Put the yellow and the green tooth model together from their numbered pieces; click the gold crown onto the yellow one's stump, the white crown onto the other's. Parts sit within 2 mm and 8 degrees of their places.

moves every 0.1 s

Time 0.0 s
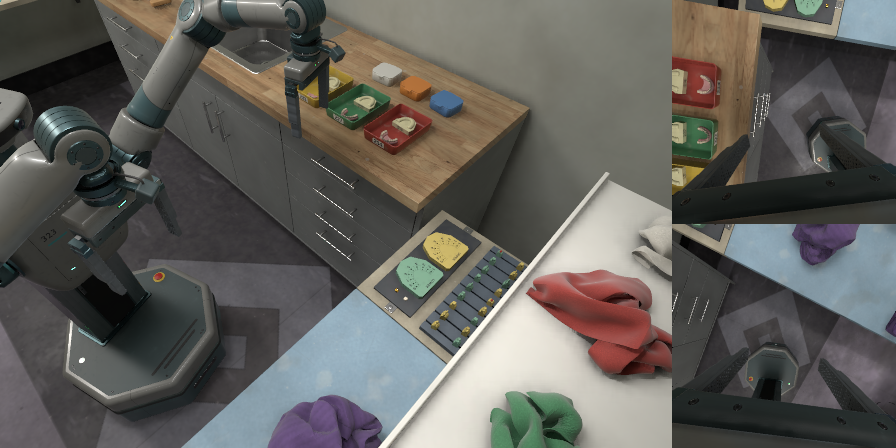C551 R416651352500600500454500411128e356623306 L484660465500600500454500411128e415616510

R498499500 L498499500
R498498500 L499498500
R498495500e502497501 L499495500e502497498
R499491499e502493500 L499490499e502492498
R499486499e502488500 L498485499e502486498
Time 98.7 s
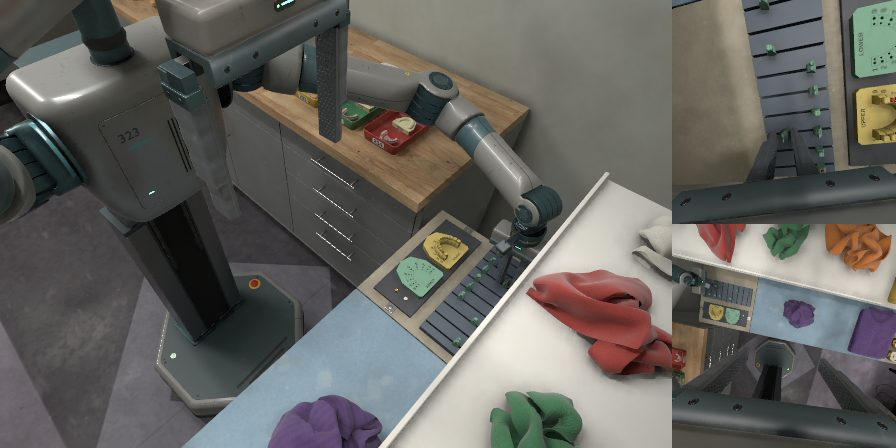C551 R487569322500600500435500424128e418541292 L606722381507600493430510570024e553636454

hold
hold
L499499500
L499499500500500499496
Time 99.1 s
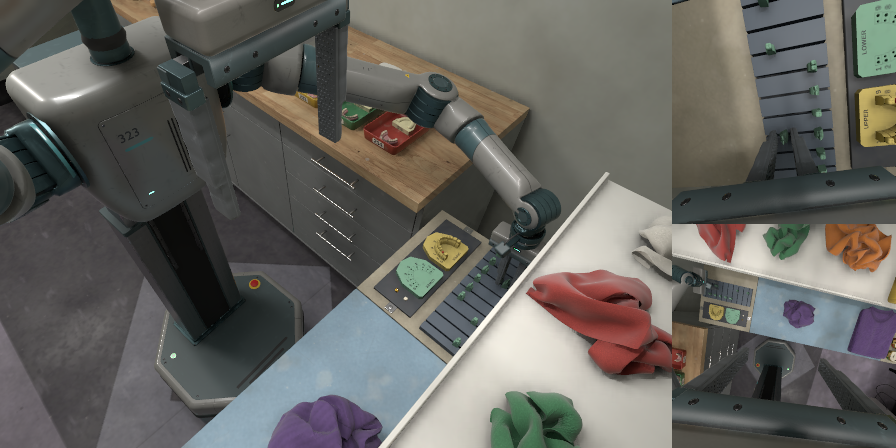C551 R487569322500600500435500424128e418541292 L606724381507599493430510570024e553636454

hold
hold
hold
hold
L498498500500500500494
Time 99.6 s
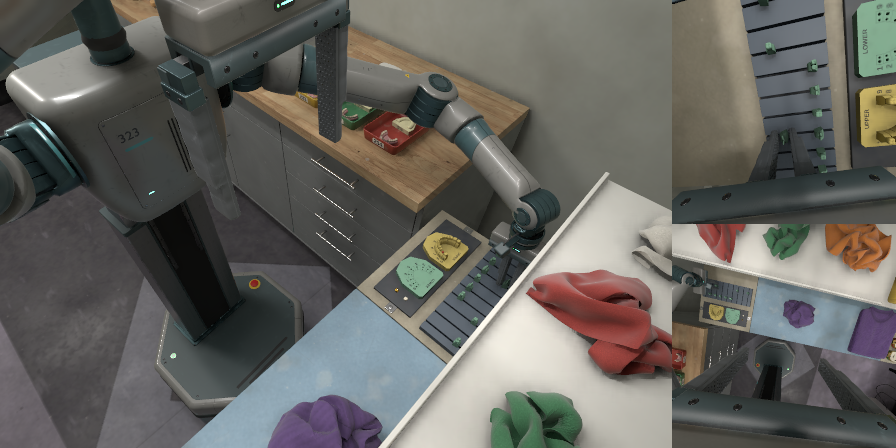C551 R487569322500600500435500424128e418541292 L607724381507599493430510570020e553636454

hold
L499498500500500500495
hold
L499498500500500500495
hold
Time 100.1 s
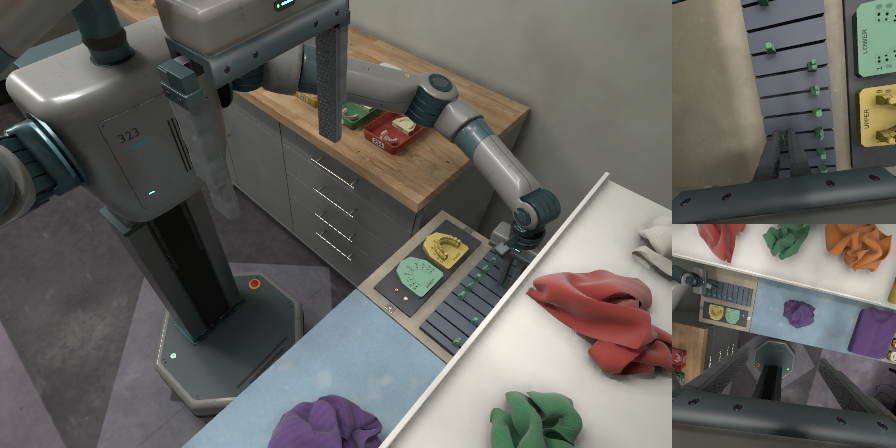C551 R487569322500600500435500424128e418541292 L607724381507599493430510570013e553636454

hold
L498493500
L498486500
L497476500
L493470501
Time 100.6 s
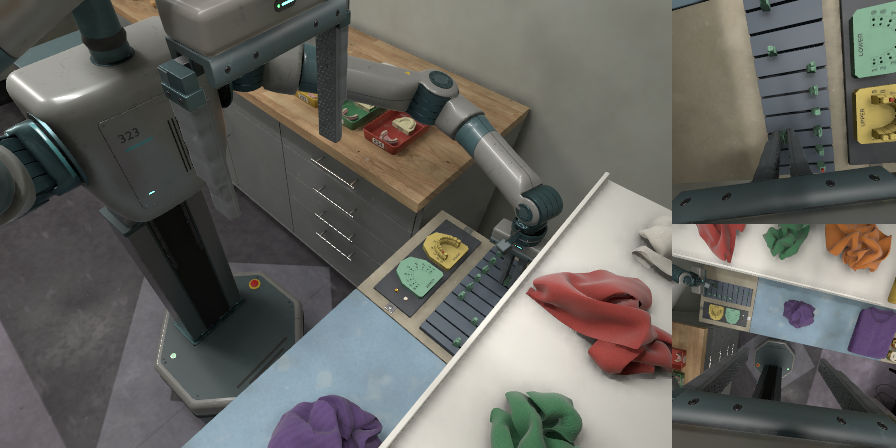C551 R487569322500600500435500424128e418541292 L606720381507599492430511570013e554635455

L481470503501500501500e503484511
L468474506
L452482509502500502500
L438491512503500503500
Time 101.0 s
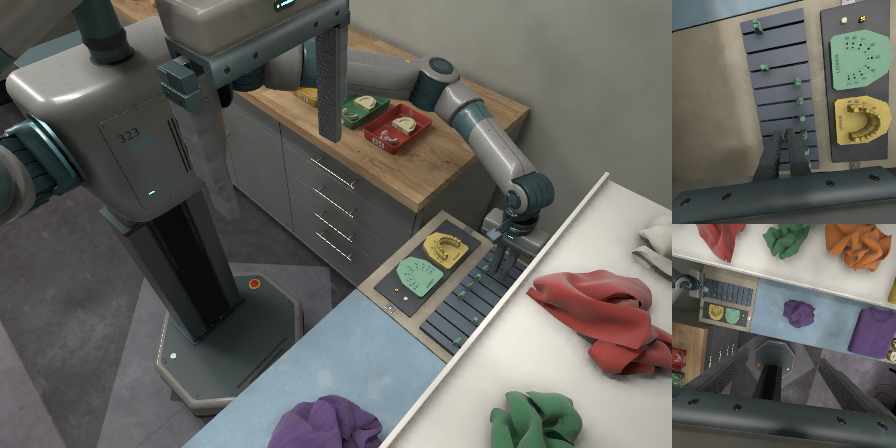C551 R487569322500600500435500424128e418541292 L597712383507600494430509570013e554630461

L427496513503500504500
L419499514503500504500
L415499515503500504500
L415499516503500504500e496500520
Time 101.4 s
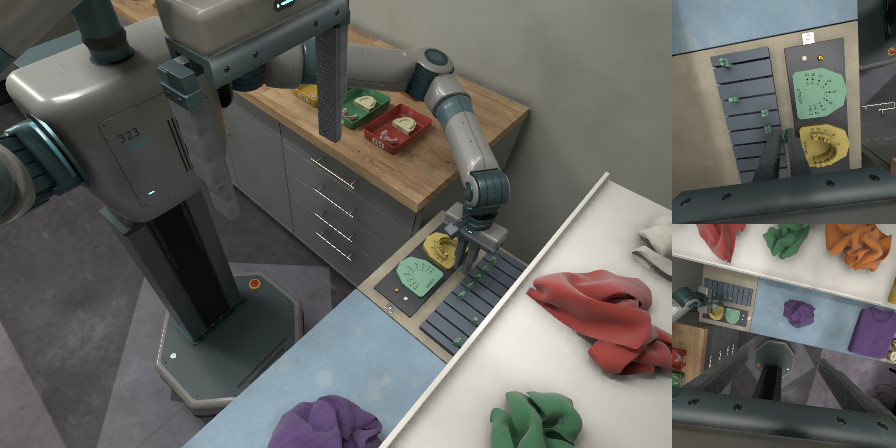C551 R487569322500600500435500424128e418541292 L574712387504600497429506570013e553630471

L420498515503500504500
L429499514503500504500
L443502511
L458507508502500503500
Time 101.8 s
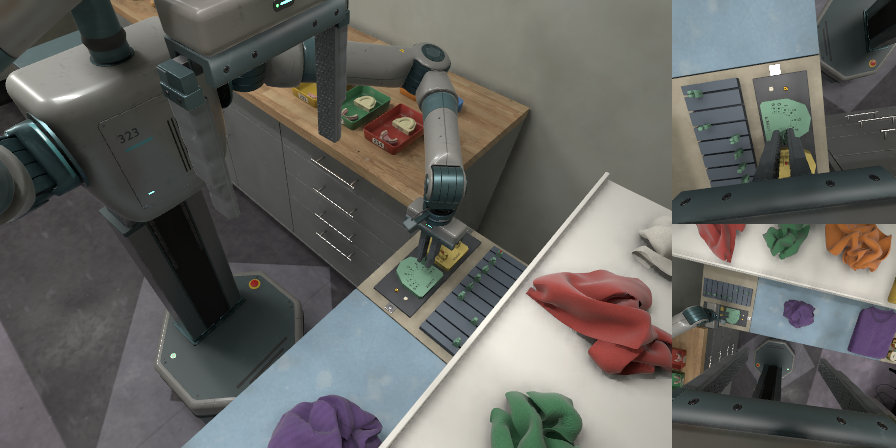C551 R487569322500600500435500424128e418541292 L554712391502600499429502571013e552630476

L474512505
L485516503
L493516501
L497514500
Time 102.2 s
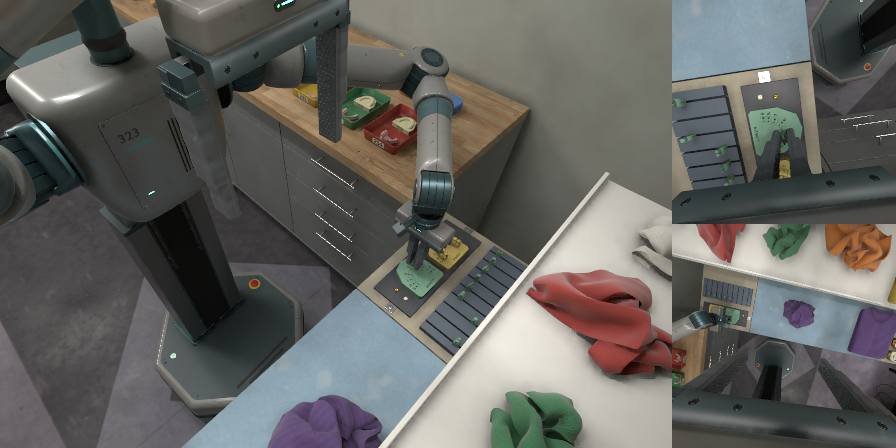C551 R487569322500600500435500424128e418541292 L549717392500600500429500570013e551633476

L498509500
hold
hold
hold
hold
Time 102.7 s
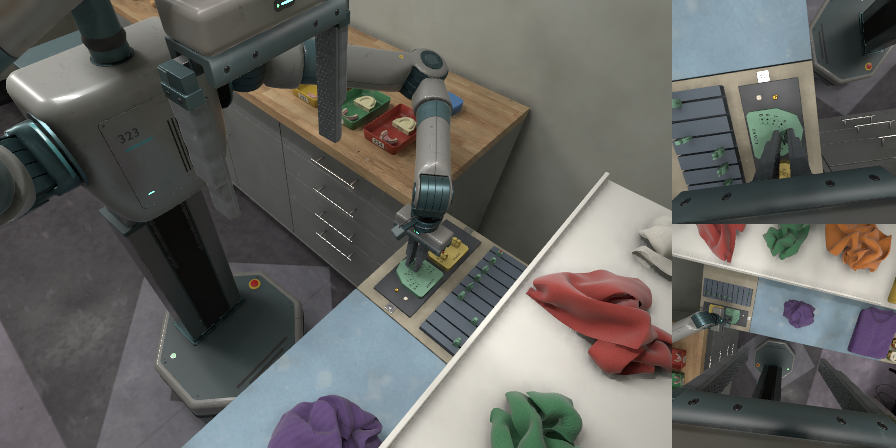C551 R487569322500600500435500424128e418541292 L549719392500600500429500571013e551634476

L499499500
hold
L499500500
hold
L499502500
L499504500
L499505500
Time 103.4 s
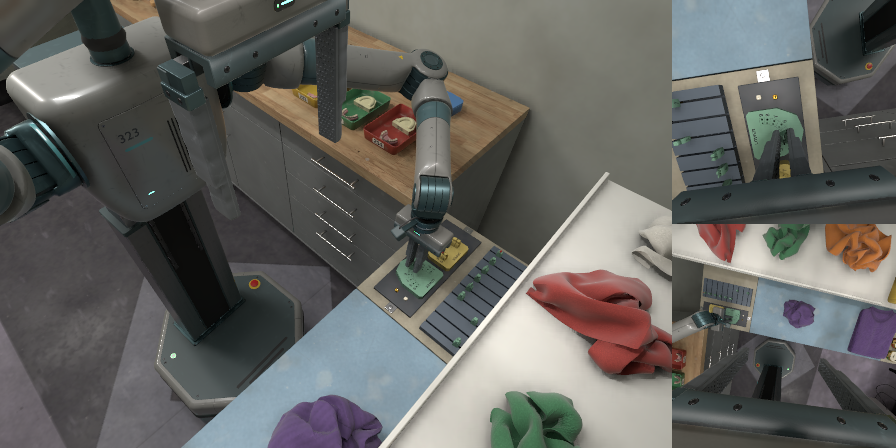C551 R487569322500600500435500424128e418541292 L549720392500600500429500571013e551634476

L499506500
L499506499
L499507499
L499505499
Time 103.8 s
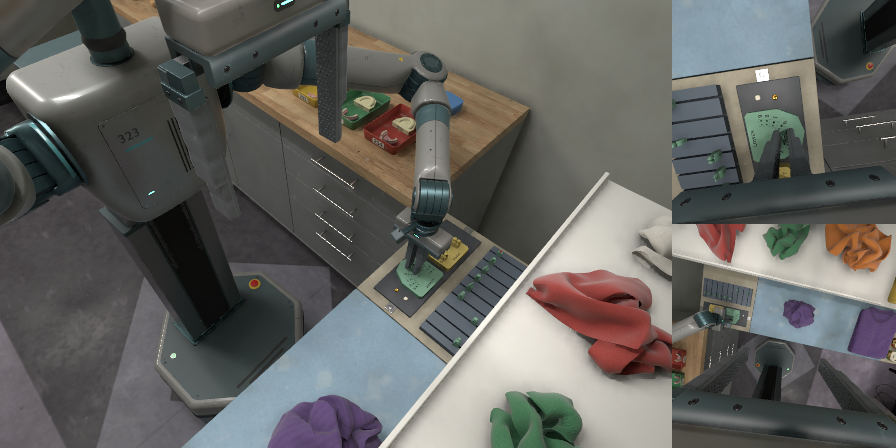C551 R487569322500600500435500424128e418541292 L549722392500600500429500571013e551635475

L499503499
hold
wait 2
L499499500
hold
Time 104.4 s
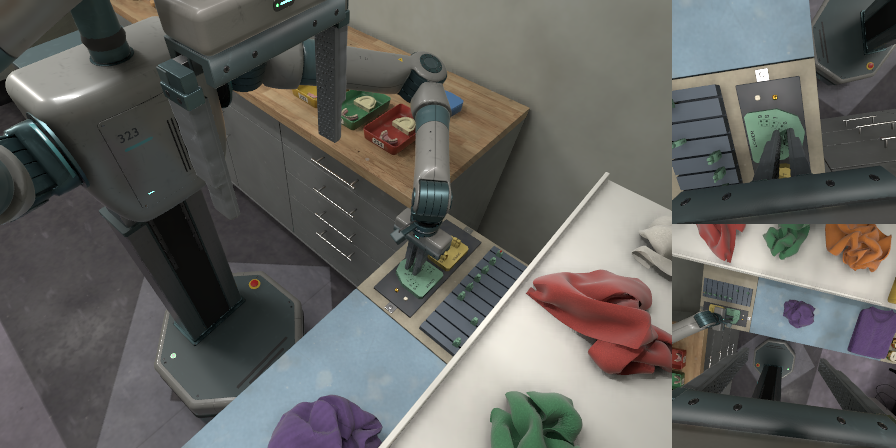C551 R487569322500600500435500424128e418541292 L549722392500600500429500571013e551636475

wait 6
L499499500500500500515
hold
hold
hold
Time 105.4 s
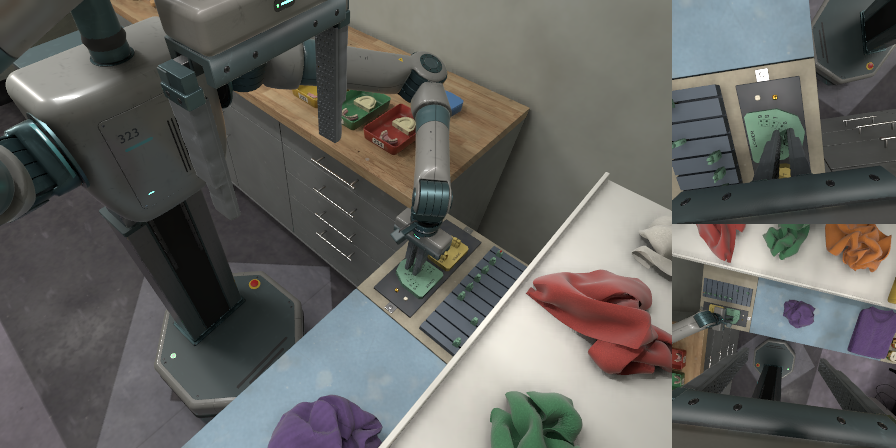C551 R487569322500600500435500424128e418541292 L549722392500600500429500571013e551636475

hold
hold
hold
L498495500
L499491500
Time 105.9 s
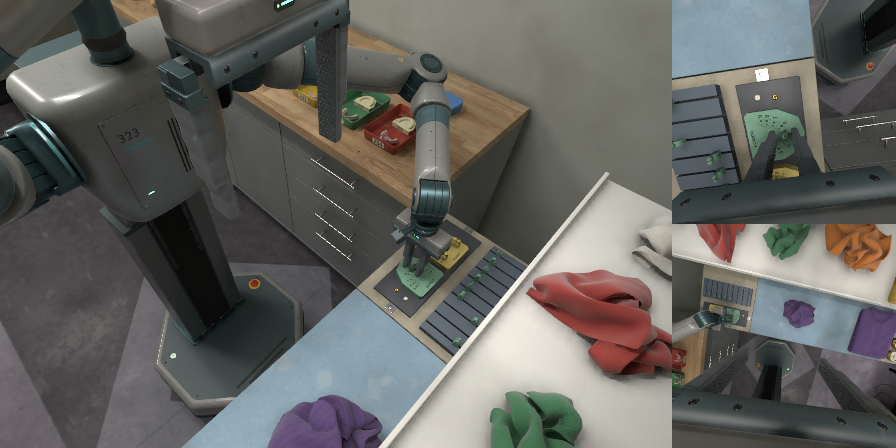C551 R487569322500600500435500424128e418541292 L549722392500600500429500571028e551636475

L501483499
L505477497
L519476491
L539481483
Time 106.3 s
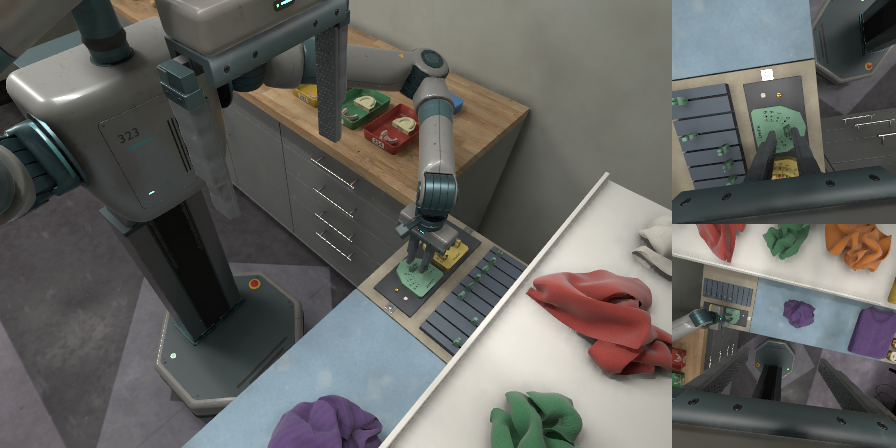C551 R487569322500600500435500424128e418541292 L552716391500600500429500571028e551633475

L559488474
L573494468
L573498468
L564502472e506499455
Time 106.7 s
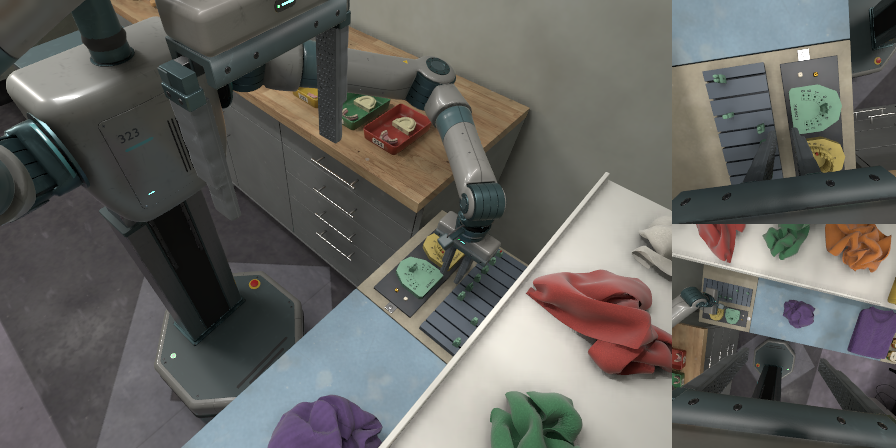C551 R487569322500600500435500424128e418541292 L570714383499600500429499571028e553633465

L544504480e503501466
L525505489
L510504495
hold
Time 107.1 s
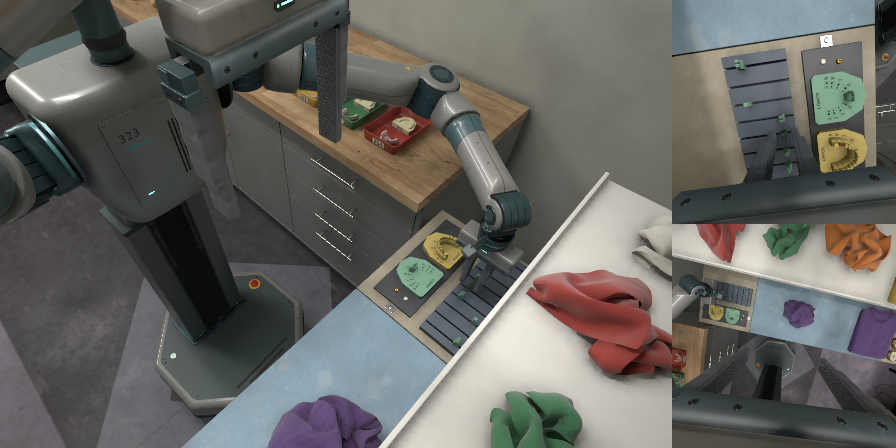C551 R487569322500600500435500424128e418541292 L582716378499600500429499571028e554633457

L500501499
hold
hold
L499499500
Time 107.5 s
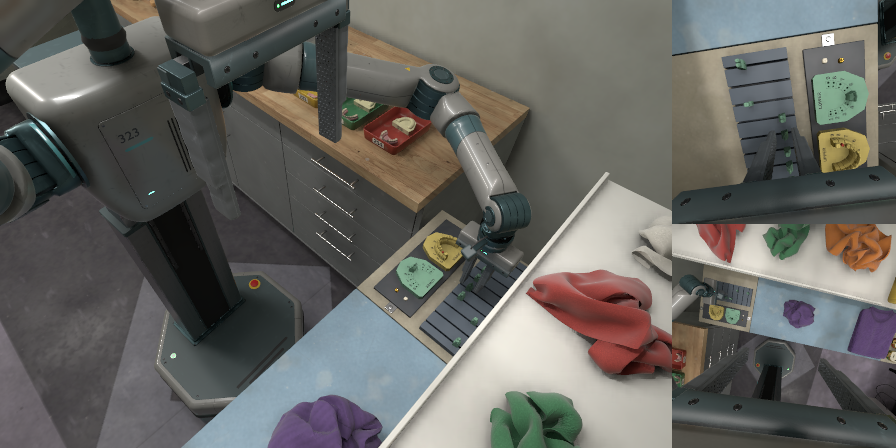C551 R487569322500600500435500424128e418541292 L582717377500600500429500571028e554633457

hold
L499503500
L499509500
L498515500
L498518500500501500496
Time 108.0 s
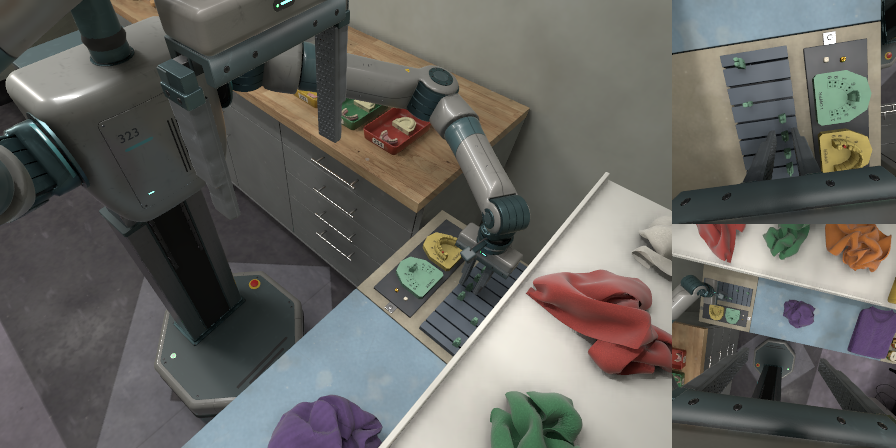C551 R487569322500600500435500424128e418541292 L582718377500600500429500571028e554634456

L498516500
L498511500
hold
hold
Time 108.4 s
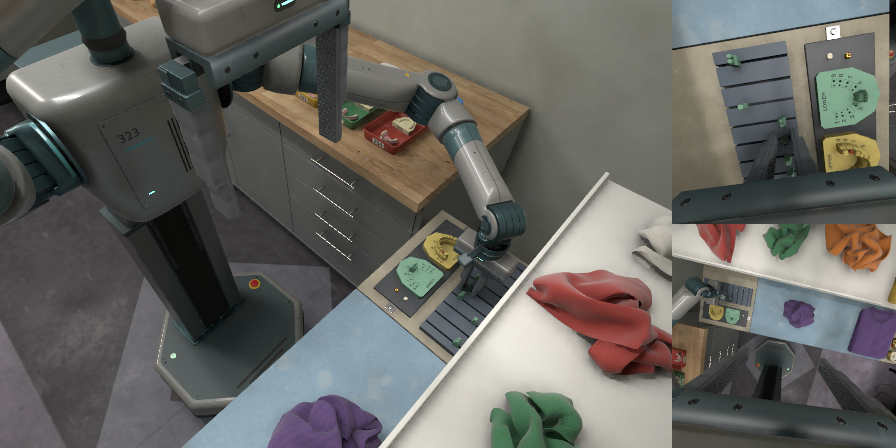C551 R487569322500600500435500424128e418541292 L582723377499600500430500571024e553636456

hold
L499499500500500499496
hold
L499499500500500500494
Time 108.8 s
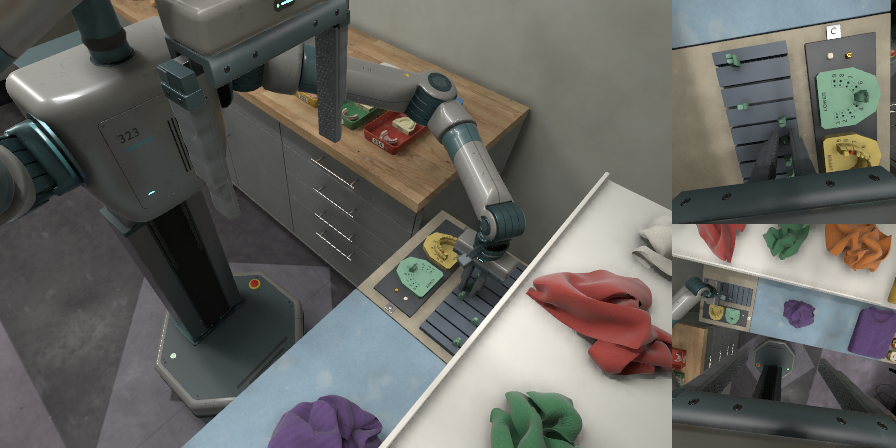C551 R487569322500600500435500424128e418541292 L582724377500600500430500571020e553636456

hold
L498499500500500500495
hold
hold
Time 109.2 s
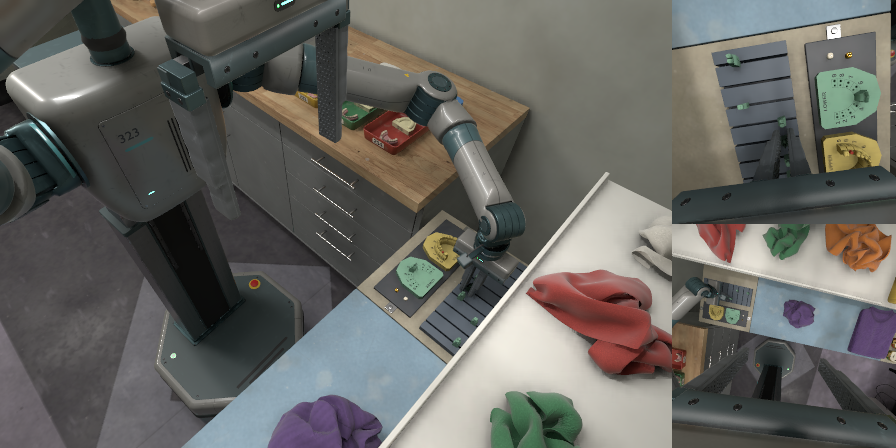C551 R487569322500600500435500424128e418541292 L582724377500600500430500571013e553637456

hold
L499493500500500500495
L498486500500499500504
L495476501500497500500
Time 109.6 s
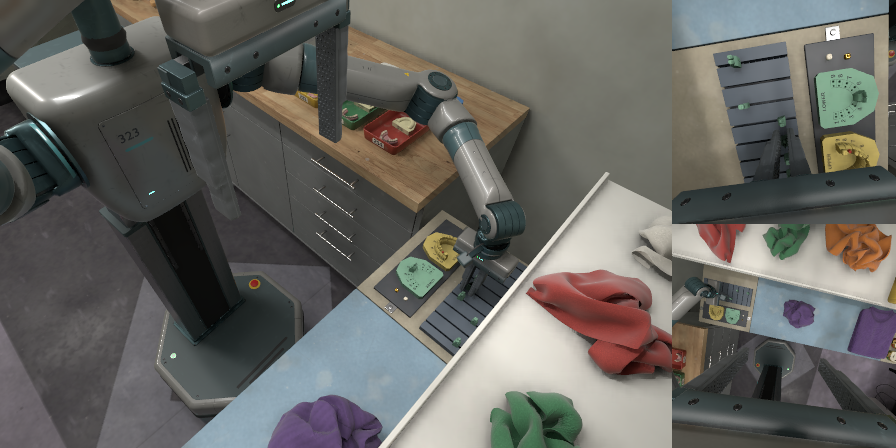C551 R487569322500600500435500424128e418541292 L582722377500600500429500571013e553636456

L489469502500494500500
L470469507500483500500
L449473512500472500500
L429482517500461500500e495506530
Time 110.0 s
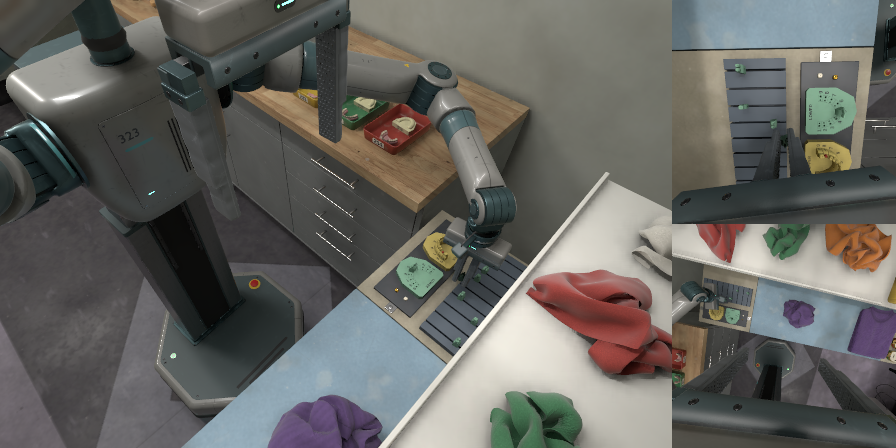C551 R487569322500600500435500424128e418541292 L573713379501600500418501557013e554633461

L419489520500455501500e493512529
L424498519500457501500
L436504516500464501500
L457511510501476501500
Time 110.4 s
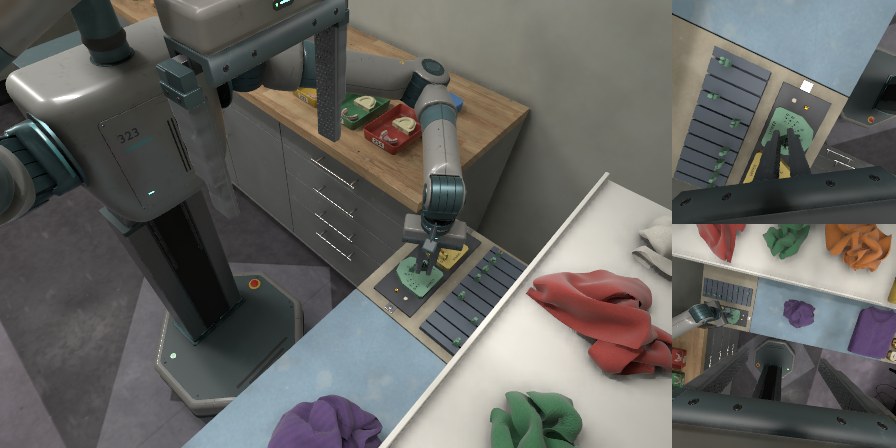C551 R487569322500600500435500424128e418541292 L551712385501600499402501517013e552636470

L475516506
L489517503
L495515501500498501500
hold
